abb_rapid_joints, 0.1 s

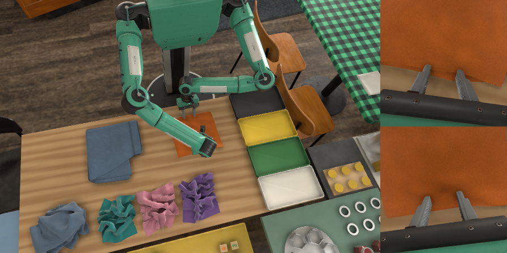R joints 84 9 -112 62 -69 79 -134, 619 -39 16, -34 -1 -94, -3 100 0, 48. L joints 69 11 -104 114 -135 90 110, 422 -46 16, 34 1 -94, 3 -100 0, 48. Torso joints 655. Base. Camera 1034 -239 1293, -39 13 -91, 25 97 3
T_ROB_R: MoveAbsJ [83.5,9.3,-112.5,62.1,-69.0,79.2,-133.8], vmax, fine, tool0;
T_ROB_R: g_MoveTo 47.6;
T_ROB_L: MoveAbsJ [68.7,11.0,-103.7,113.8,-135.2,89.9,110.1], vmax, fine, tool0;
T_ROB_L: g_MoveTo 47.6;
Set_torso [654.8];
Set_base [0.0,0.0,0.0];

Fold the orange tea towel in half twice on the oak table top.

T_ROB_R: MoveAbsJ [82.9,8.8,-112.6,61.0,-69.2,79.2,-134.7], vmax, fine, tool0;
T_ROB_L: MoveAbsJ [68.3,10.7,-103.8,113.1,-135.4,89.7,110.3], vmax, fine, tool0;
Set_base [-0.1,0.1,0.0];
